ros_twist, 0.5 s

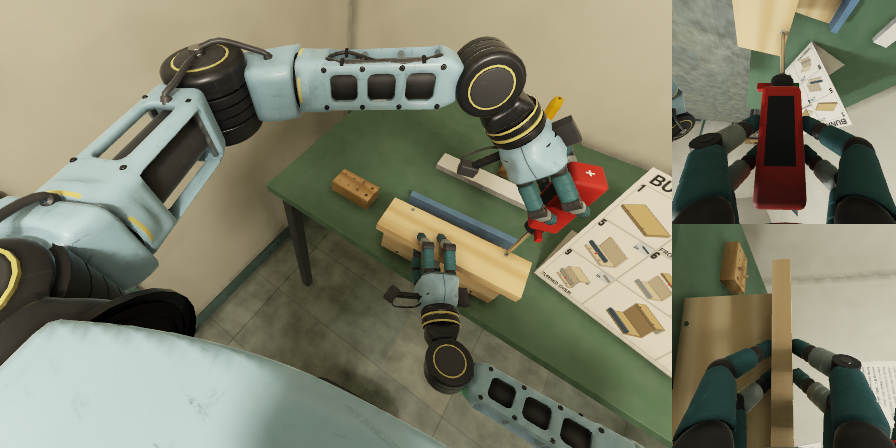R 452 0 170, 92 38 -7, 8 -1 100, 11, tips 18 -14 130, 19 13 130, -19 14 130, -19 -13 131. L 492 -135 344, 11 -74 -66, 99 15 -1, 34, tips 18 22 129, 19 -28 131, -19 -28 130, -19 23 130. Base. Head 27 56. Camera 114 32 672, 49 25 -83, 45 -89 0

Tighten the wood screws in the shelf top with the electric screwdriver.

right_twist: {linear: {x: 0.000, y: 0.000, z: 0.000}, angular: {x: 0.00, y: 0.00, z: 0.00}}
right_gripper: {position: 0.000}
right_thumb: {thumb_x: 0.000, thumb_y: 0.000, thumb_z: 0.000}
right_index: {index_x: 0.000, index_y: 0.000, index_z: 0.000}
right_middle: {middle_x: 0.000, middle_y: 0.000, middle_z: 0.000}
right_ring: {ring_x: 0.000, ring_y: 0.000, ring_z: 0.000}
left_twist: {linear: {x: 0.000, y: 0.000, z: -0.002}, angular: {x: 0.00, y: 0.00, z: 0.00}}
left_gripper: {position: 0.019}
left_thumb: {thumb_x: 0.000, thumb_y: 0.000, thumb_z: 0.000}
left_index: {index_x: 0.000, index_y: 0.000, index_z: 0.000}
left_middle: {middle_x: 0.000, middle_y: 0.000, middle_z: 0.000}
left_ring: {ring_x: 0.000, ring_y: 0.000, ring_z: 0.000}
cmd_vel: {linear: {x: 0.000, y: 0.000}, angular: {z: 0.000}}
head: {pan: 0.00, tilt: 0.00}
